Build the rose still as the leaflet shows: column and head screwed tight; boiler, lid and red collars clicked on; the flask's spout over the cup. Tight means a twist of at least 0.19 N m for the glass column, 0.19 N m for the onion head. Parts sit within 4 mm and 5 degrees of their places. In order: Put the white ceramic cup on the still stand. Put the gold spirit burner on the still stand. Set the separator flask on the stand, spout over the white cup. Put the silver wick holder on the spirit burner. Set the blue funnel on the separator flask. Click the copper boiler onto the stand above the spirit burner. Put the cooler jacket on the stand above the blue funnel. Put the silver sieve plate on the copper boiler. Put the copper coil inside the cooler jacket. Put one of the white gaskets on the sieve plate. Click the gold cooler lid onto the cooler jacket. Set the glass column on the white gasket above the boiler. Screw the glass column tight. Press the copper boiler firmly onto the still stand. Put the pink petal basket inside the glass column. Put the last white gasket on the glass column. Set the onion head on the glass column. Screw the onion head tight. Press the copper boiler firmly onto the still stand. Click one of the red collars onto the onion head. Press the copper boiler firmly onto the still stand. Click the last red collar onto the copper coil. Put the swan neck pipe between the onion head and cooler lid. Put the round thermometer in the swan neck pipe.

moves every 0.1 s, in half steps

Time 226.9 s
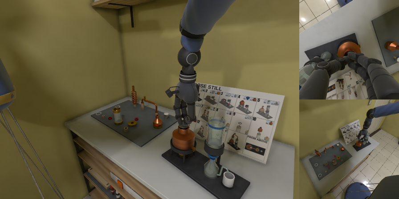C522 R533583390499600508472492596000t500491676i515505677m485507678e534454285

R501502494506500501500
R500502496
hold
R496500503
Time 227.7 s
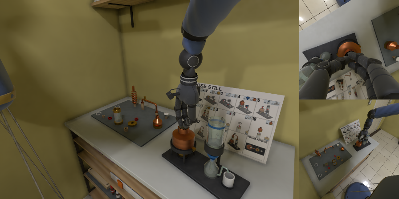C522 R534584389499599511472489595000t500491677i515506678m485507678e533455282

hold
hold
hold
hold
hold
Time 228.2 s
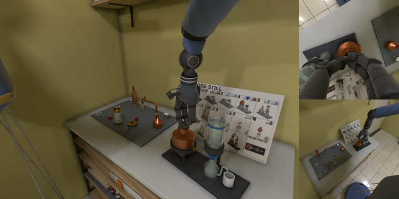C522 R534584389499599511472489595000t500491677i515506678m485507678e533455282

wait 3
R496498500
R496500500
R497502501
R497502501
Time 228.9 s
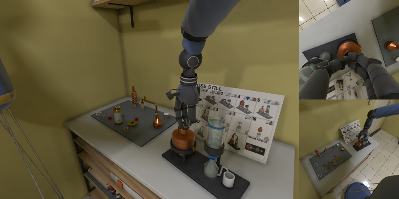C522 R533584389499599511472489595000t500491677i515505678m485506677e533455282

R497502501
R499502502
R499502502
R497502501
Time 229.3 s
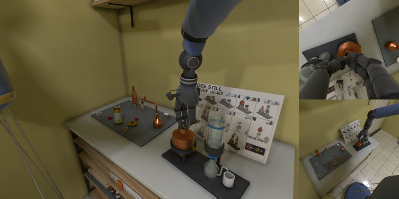C522 R534585389499599511472489595000t500491677i515505677m485506677e533455282

R497496501
hold
hold
hold
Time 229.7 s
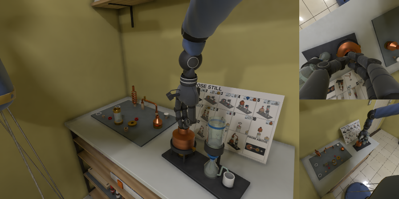C522 R534585389499599511472489595000t500491677i515505678m485506677e533455282

hold
hold
R498496499497500501500
R498496499493500501500
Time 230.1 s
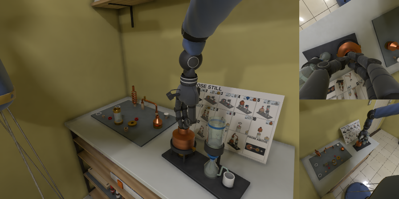C522 R534585389498600509472490596000t500491677i515505678m485506677e533455283

R498496499491500500500
R496496498494500499500
hold
R496498498
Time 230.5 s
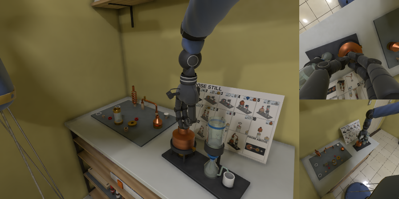C522 R534585389498600506472494596000t500491677i515505678m485506678e534454286

hold
R497500501
hold
R497500501
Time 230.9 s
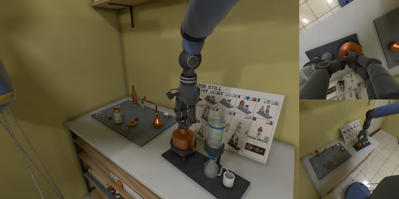C522 R534585389498600506472494596000t500491677i515505678m485506678e534455286

R496502500
R496502500
R498496499
hold
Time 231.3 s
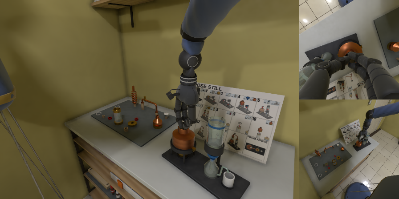C522 R534585389498600506472494596000t500491676i515505678m485507678e534455287

hold
R496498500
hold
hold
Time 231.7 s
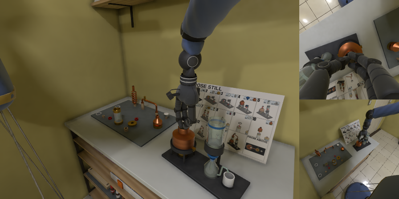C522 R534585389498600506472494596000t500491676i515506678m485506678e534455286

hold
Rt500500499i500500499m500501500
R496496498t500497500i500504500m500503500
Rt500495500i500506500m500505500
Rt500495501i500506501m500505501
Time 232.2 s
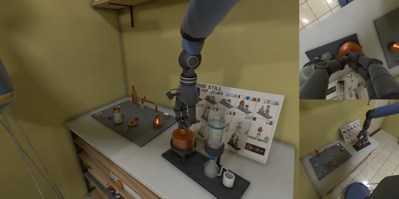C522 R534585389498600506472494596000t500490675i515509677m485509677e534455286

Rt500494501i500506501m500505501
Rt500493502i500506501m500505501
Rt500492501i500506500m500506500
Rt500495501
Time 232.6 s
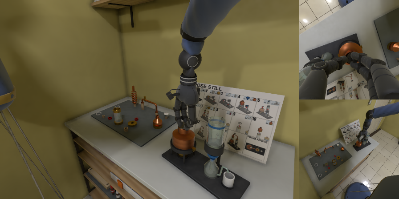C522 R534585389498600506472494596010t500483677i515515678m485515678e534455286

Rt500499500i500504501
Rt500500499i500505501m500504501
hold
Rt500498500i500506501m500506501
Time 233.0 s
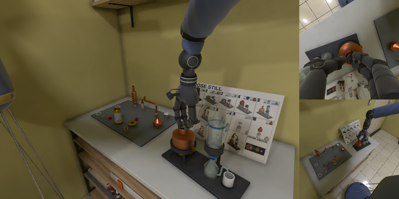C522 R534585389498600506472494596014t500482676i515519678m485518678e534455286

Rt500497500i500505500m500505500
Rt500496500i500506500m500506499
Rt500496500i500506500m500507500
Rt500496500i500505500m500506500
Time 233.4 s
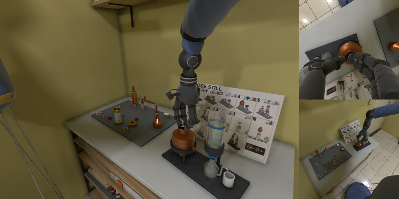C522 R534585389498600506472494596025t500478676i515525678m485525678e534455286

Rt500495500i500507500m500508500
Ri500502500m500503500
Ri500499500m500499500
hold
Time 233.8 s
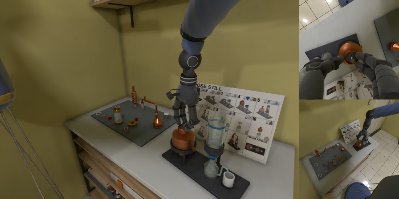C522 R534585389498600506472494596032t500474676i515528678m485528678e534455286

Rm500497500
hold
Ri500499500
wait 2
R497492501t500499500
R496484503t500498500i500501500m500501500
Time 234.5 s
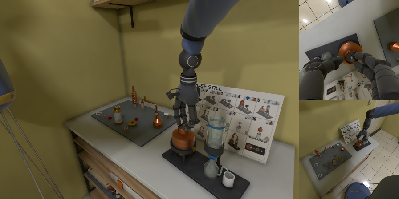C522 R534585389498600506472494596030t500473676i515526678m485526678e534455286

R490480506
R486478511i500502500m500502500
R478478522t500499500m500501500
R470476534t500499500m500501500
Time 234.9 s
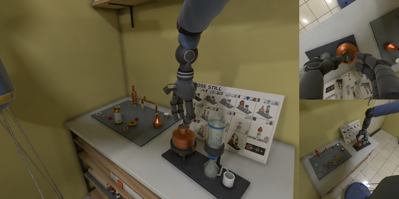C522 R530581393498600506472494596033t500471676i515527678m485527678e534454288

R457482546m500501500
R447486554e514492558
R439492559e515492570
R439494564500498500500t500499500i500501500m500501500e514494576
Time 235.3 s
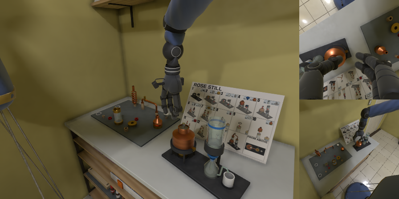C522 R519578405499600506472494596035t500471676i515528678m485528678e537452300

R441496569500494500500
R445496571500492500500
R444498573500492500500
R446500574500490500500e504500591
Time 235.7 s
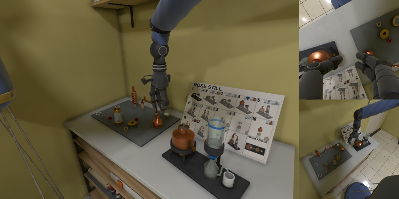C522 R508579420498600505467495594036t500470676i515528678m485529678e540451319

R447502576500490500500e501498592
R448500577500488500500e499502589
R446500578500488500500e496506589
R449500575500488500500e492504588
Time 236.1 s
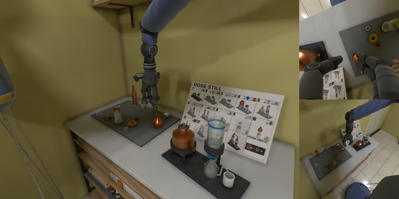C522 R497579436498600504459495591036t500470676i515528678m485529678e539451340

R449504575500488500500e489506586
R449504575502488501500e485508584
R450502574501488498500e483510583
R448498574501488498500e480504586
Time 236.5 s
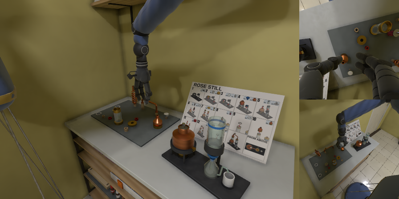C522 R487581453498600504451496587036t500470676i515528678m485529678e536451360

R447506572500488500500e477510582
R447496576502488501500e473504582
R448500574500488500500e471508582
R449498575501488498500e469508581
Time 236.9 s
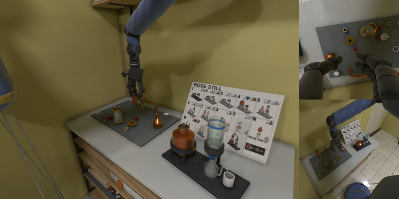C522 R477581469497600503443496582036t500470676i515528678m485529678e530452379

R447500576501488498500e465508579
R445498575503488499500e462504577
R447502572500488500500
R450496574500488500500t500499500i500501500m500501500
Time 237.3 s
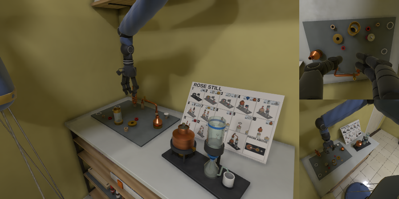C522 R466581485497600503436496577036t500470676i515528678m485529678e522453397

R454504571501490498500
R462504568503492499500e458506562
R471502568502494501500e458506557
R480502568500496500500
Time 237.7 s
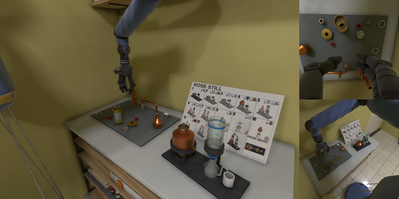C522 R459583500497600503432496573038t500469676i515529678m485530678e512454411

R486504569
R490506566
R494504566503500499500
R496502563
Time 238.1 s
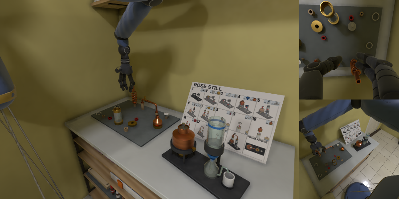C522 R458584515497600502431496573038t500469676i515529678m485530678e504457421

R499502555
R503500548
R506502541e472504529
R512502535
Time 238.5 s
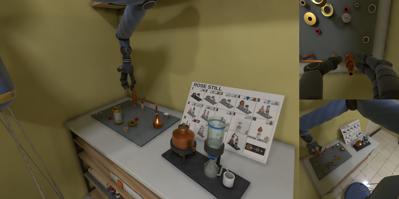C522 R459585525497600503431496573038t500469676i515529678m485530678e497458428

R514502527
R512502517
R508500511
R505500507
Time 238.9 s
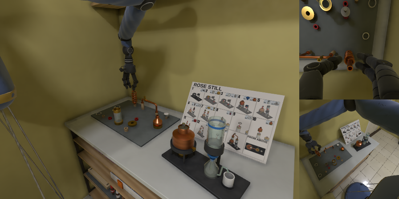C522 R462586528497600503431496573038t500469676i515529678m485530678e495458430

hold
hold
hold
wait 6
R499498502t500501500i500499500m500499500
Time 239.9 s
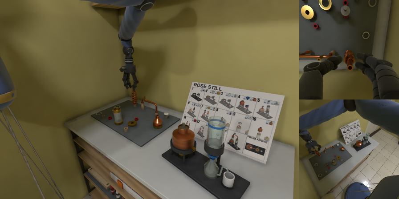C522 R462586529497600503431496573038t500469676i515529678m485530678e495459430

R501498503t500500501
R503498504t500504499i500496499m500496499
R505498507t500503500i500496500m500497500
R506498510t500505498i500496499m500496499
